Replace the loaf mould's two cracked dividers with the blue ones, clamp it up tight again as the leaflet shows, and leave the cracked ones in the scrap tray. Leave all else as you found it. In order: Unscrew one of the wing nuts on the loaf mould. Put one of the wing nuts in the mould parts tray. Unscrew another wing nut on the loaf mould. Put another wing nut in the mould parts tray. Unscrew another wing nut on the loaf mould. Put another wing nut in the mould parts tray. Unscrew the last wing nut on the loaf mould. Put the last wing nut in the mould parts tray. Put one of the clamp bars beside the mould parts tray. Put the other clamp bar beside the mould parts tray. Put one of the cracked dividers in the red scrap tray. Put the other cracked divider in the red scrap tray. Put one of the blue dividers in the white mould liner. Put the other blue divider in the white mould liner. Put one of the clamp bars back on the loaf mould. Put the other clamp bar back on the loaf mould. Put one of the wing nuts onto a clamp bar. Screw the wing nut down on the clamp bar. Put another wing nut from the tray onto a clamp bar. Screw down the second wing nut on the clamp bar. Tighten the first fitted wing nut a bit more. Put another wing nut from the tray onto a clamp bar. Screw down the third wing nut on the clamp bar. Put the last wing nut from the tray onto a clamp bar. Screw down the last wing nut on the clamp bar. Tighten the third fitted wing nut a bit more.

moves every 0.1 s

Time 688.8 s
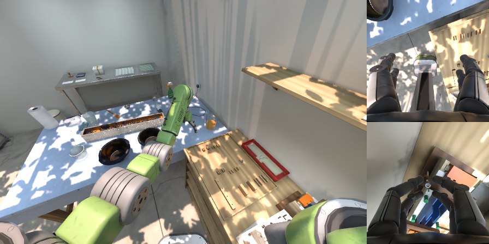C543 R694674247500600501439501421015t519485647i518516647m482516647r482482646e617604245 L496639380499600499600501505126t518574647i518426647m482426647r482574647e472602311

Rt500505500i500495500m500495500r500504500
Ri500495500m500495500r500504500
Rr500504500
Ri500499500m500499500r500502500
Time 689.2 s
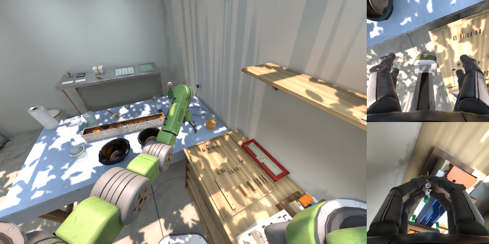C543 R694674247500600501439501421005t519490647i518511647m482511647r482487646e617604245 L496639380499600499600501505126t518574647i518426647m482426647r482574647e472602311

Ri500499500m500499500r500503500
R498499499500506500500
R499499499500523500500
R499499499500539500500
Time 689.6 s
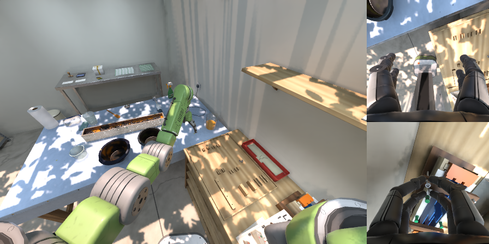C543 R694675247500600501428501430005t519489647i518510647m482511647r482489646e617604245 L496639380499600499600501505126t518574647i518426647m482426647r482574647e472602311

R499499499500550500500
R498499498500555499500t500502499m500498499
R498499498500558500500
R498499498500558500500
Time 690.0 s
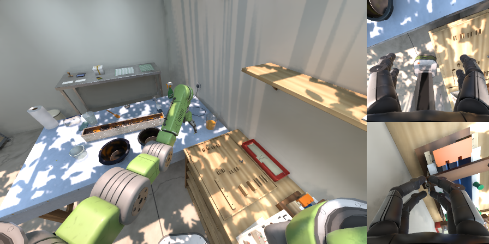C543 R694675247501600501400501499005t519489647i518510647m482511647r482490646e616607245 L496639380499600499600501505126t518574647i518426647m482426647r482574647e472602311

R498499499500558500500t500503499m500498499
R498499499500557500500
R498498499500558500500t499503499
R498499499500558500500t499503499
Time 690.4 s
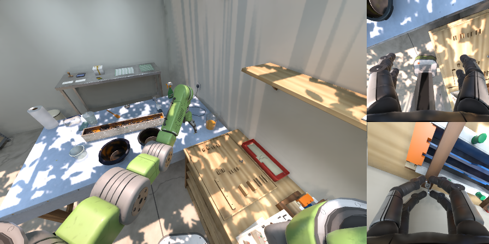C543 R694675247501600500425501566005t519489647i518510647m482510647r482490646e616609245 L496639380499600499600501505126t518574647i518426647m482426647r482574647e472602311

R497499499500558500500t500504499
R498499499500558500500m500498499
R498498500500558500500
R498498500500556500500
